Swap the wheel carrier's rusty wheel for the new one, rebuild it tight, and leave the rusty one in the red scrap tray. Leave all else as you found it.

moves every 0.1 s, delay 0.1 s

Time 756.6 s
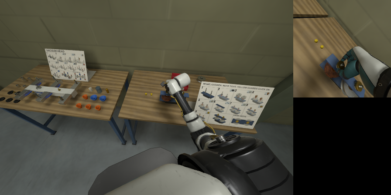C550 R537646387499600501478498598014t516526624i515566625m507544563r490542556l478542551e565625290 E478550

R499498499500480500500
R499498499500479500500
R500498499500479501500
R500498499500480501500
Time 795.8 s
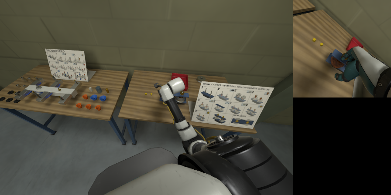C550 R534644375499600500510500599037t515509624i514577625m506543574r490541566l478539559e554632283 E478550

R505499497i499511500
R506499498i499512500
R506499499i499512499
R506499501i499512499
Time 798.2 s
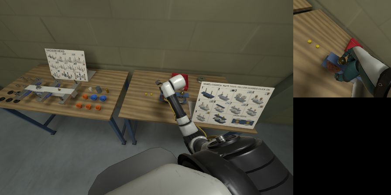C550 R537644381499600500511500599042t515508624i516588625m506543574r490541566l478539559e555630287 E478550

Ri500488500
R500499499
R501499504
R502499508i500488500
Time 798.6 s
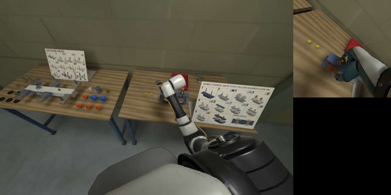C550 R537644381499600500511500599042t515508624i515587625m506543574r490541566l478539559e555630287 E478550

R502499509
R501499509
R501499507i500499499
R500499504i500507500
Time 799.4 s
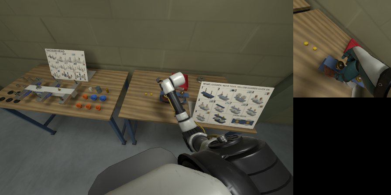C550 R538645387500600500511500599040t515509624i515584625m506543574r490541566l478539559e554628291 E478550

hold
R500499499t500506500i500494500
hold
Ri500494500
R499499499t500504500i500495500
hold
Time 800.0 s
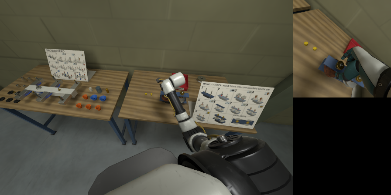C550 R538645387500600500511500599033t515514624i515579625m506543574r490541566l478539559e554628291 E478550

Rt500503500
Ri500498500
Rt500503500i500496500
Rt500504500i499496500
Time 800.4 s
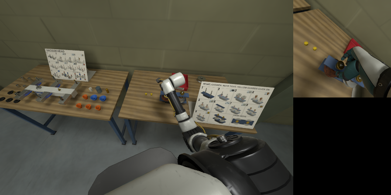C550 R538645387500600500511500599027t515517624i515575625m506543574r490541566l478539559e554628291 E478550

Rt500504500i500496500
Rt500504500i500496500
Rt500504500i500496500
Rt500504500i500496500
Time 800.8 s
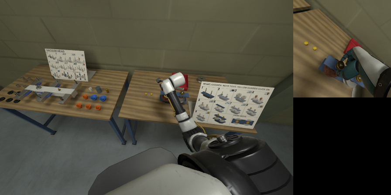C550 R538645387500600500511500599021t515521624i515571625m506543574r490541566l478539559e554628291 E478550

Rt500504500i500496500
Rt500504500i500496500
Rt500501500i500499500
Rt500504499i500495499m500500499r500500499
Rt500508498i501491498m500500497r500500497l501500497
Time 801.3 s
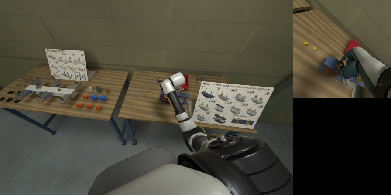C550 R538645387500600500511500599016t515525625i515568626m506543574r490541566l478539559e554628291 E478550

hold
Rt500509498i501491498m500500497r500500497
Rm500500497r500500497l501500498
Rm500500497l501500498
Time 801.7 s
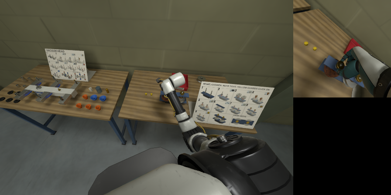C550 R538645387500600500511500599014t515526624i515566625m506543571r490540563l479539557e554628291 E478550

Rm500500497r500500497l500500498
Rm500500497l500500498
Rm500500497r500501497l500500498
R499497499
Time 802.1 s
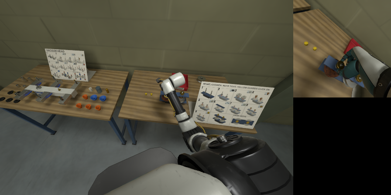C550 R538645387500600500511500599014t515526624i515566625m507544567r490540559l479539554e554628291 E478550

R499496499m500500497l500501499
R499495499m500501498r499501498l500501499
hold
R499495499
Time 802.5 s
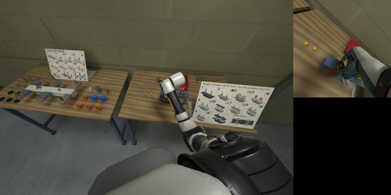C550 R538644387500600500511500599014t515526624i515566625m507544564r490541557l479540552e554628291 E478550

Rm500501499r500501499l500501499
R499495499
R499495498
R499495499
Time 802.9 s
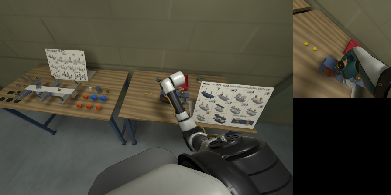C550 R538643387500600500511500599015t515526624i515566625m507545563r490542556l478541551e554628292 E478550

R500496499
R500495499
hold
R499496499
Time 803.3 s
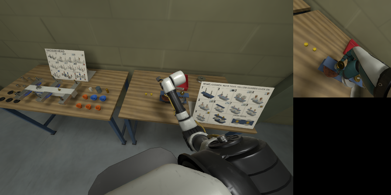C550 R538642387500600500511500599015t515526624i515567625m507545563r490543556l478541551e555628292 E478550

hold
R499498499
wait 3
R499497499
R499496499
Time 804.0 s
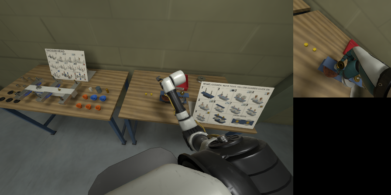C550 R538642387500600500511500599015t515526624i515567625m507545563r490543556l478541551e554628292 E478550

R499495500
R500495500
R500495499
R499494499
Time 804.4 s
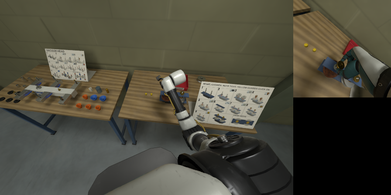C550 R538641387500600500511500599015t515526624i515567625m507545563r490543556l478541551e554627293 E478550

R499492499
R499490499
R499489499
R498489498
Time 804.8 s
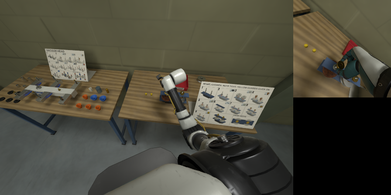C550 R538639387500600500511500599015t515526624i515567625m507545563r490543556l478541551e554627294 E478550

R490491499
R481493500
R475494501499500499500
R473494501
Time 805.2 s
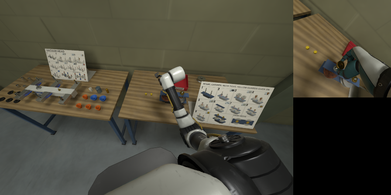C550 R534636387499600500511500599015t515526624i515567625m507545563r490543556l478541551e549627295 E478550

R470499501
R467505499
R465507499
R464507500
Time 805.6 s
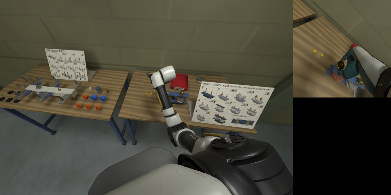C550 R524635387500600499511501599015t515526624i515567625m507545563r490543556l478541551e534627296 E478550

R463507501
R464508501
R466513500501500500500
R467520499
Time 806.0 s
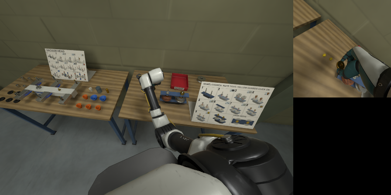C550 R508640388500600499511501599015t515526624i515567625m507545563r490543556l478541551e520626294 E478550

R467525499
R468525499
R468523500
R470524501
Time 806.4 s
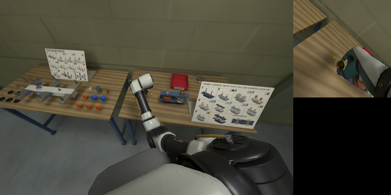C550 R494650388501600500511500599015t515526624i515567625m507545563r490543556l478541551e510626291 E478550

R478524500
R487524499
R491525498
R493524498
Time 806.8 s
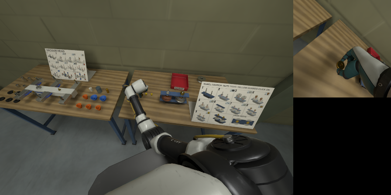C550 R485661389501600500511500599015t515526624i515567625m507545563r490543556l478541551e506624289 E478550

R495518498
R498512498
R499509498
R500509498
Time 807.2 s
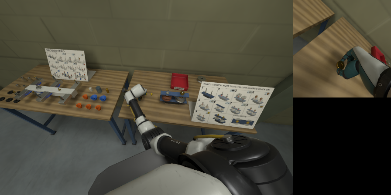C550 R483669389500600500511500599015t515526624i515566625m507545563r490543556l478541551e506625288 E478550

hold
R500500499
hold
hold
R499499499
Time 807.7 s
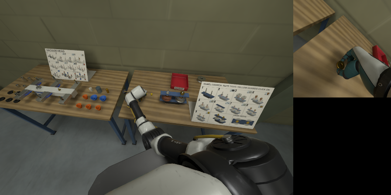C550 R483672388500600500511500599015t515526624i515566625m507545563r490543556l478541551e506625288 E478550

hold
R500499499
R500500498
R500501498
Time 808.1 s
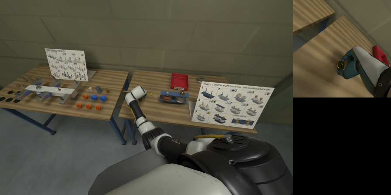C550 R483672389500600500511500599015t515526624i515566625m507545563r490543556l478541551e506625288 E478550

R499500499
R499500500
hold
R500500499
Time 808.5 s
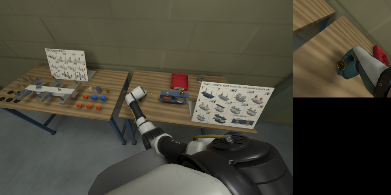C550 R483673389500600500511500599015t515526624i515566625m507545563r490543556l478541551e506625288 E478550

hold
R499500498
R499500498
R499501498
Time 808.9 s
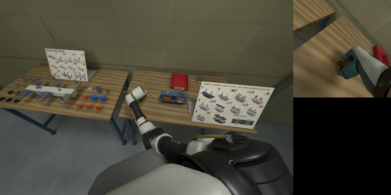C550 R483674389500600500511500599015t515526624i515566625m507545563r490543556l478541551e506625288 E478550

hold
R499498499
hold
Ri502490498l500501500
hold
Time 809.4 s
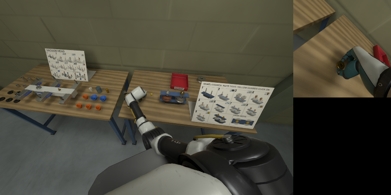C550 R483674389500600500511500599015t515526624i515566625m507545563r490543556l478541551e506625288 E478550

hold
hold
Rt500505499i500494498
Rt500501500i500499500
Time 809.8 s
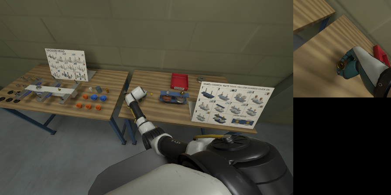C550 R483674389500600500511500599015t515526624i515566626m507545563r490543556l478542551e506625288 E478550

Rt500499500i500502500
Rt500497500i500504500
Rt500494500i500507500m500500501r500500501l500499501
Rt500490500i500510500m500499505r500500503l501498503
